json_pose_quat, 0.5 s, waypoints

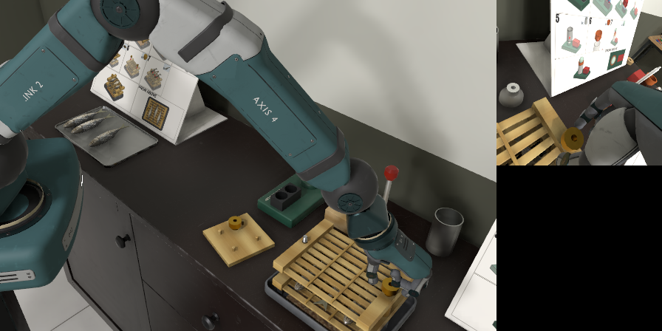R 653 -138 967, -4 20 -98, 86 -49 -13, 24, tips 15 20 124, 15 74 125, 6 43 74. Base. Camera 343 -625 1597, 12 79 -60, 99 -15 1
{"arm": {"position": [0.653, -0.138, 0.967], "rotation": [0.095, -0.862, -0.497, -0.034], "gripper": 0.024, "thumb": [0.015, 0.020, 0.124], "index": [0.015, 0.074, 0.125], "middle": [0.006, 0.043, 0.074]}, "base": [0.000, 0.000, 0.000]}

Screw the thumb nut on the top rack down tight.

{"arm": {"position": [0.653, -0.135, 0.967], "rotation": [0.002, -0.713, -0.695, 0.090], "gripper": 0.023}}
